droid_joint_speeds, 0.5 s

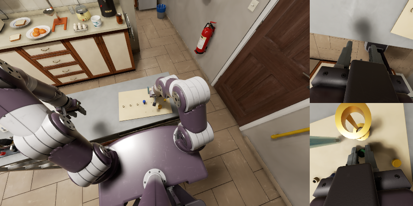R joints -7 38 82 34 -69 8 86, 506 -162 854, 38 -8 -92, -21 -98 0, 19. L joints 26 33 2 119 0 26 -26, 380 347 1069, 0 0 -100, 0 -100 0, 44. Torso joints 856. Base. Camera 5 -16 1712, 45 -13 -89, -27 -96 0

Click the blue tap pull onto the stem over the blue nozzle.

[0.04, -0.70, 0.07, 0.62, 0.08, -0.02, -0.14, 0.83, -0.31, 0.02, 0.07, 0.04, 0.00, -0.13, 0.31, 0.53, 0.000, 0.000, 0.000, 0.000]
